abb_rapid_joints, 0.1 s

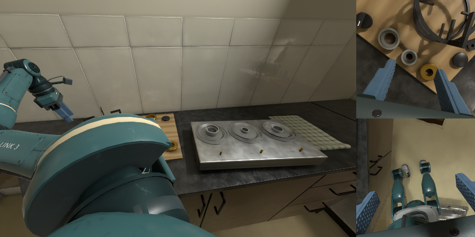R joints 140 21 -98 72 -47 114 -123, 403 -107 479, 0 0 -100, 0 -100 0, 110. L joints 93 144 -71 64 90 -105 -74, -132 716 202, 20 1 -98, 9 -100 0, 56. Torso joints 412. Base. Head 60 34. Camera 73 77 499, 41 72 -56, 87 -50 0
T_ROB_R: MoveAbsJ [140.1,21.3,-97.6,71.6,-47.4,114.0,-123.5], vmax, fine, tool0;
T_ROB_R: g_MoveTo 110.0;
T_ROB_L: MoveAbsJ [93.1,144.2,-71.2,63.8,89.7,-104.7,-74.3], vmax, fine, tool0;
T_ROB_L: g_MoveTo 56.2;
Set_torso [412.5];
Set_base [0.0,0.0,0.0];
Set_head [60.2,34.3];

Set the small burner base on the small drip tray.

T_ROB_L: MoveAbsJ [96.9,144.5,-75.6,61.4,87.1,-101.1,-78.0], vmax, fine, tool0;
Set_base [0.0,-0.1,0.0];
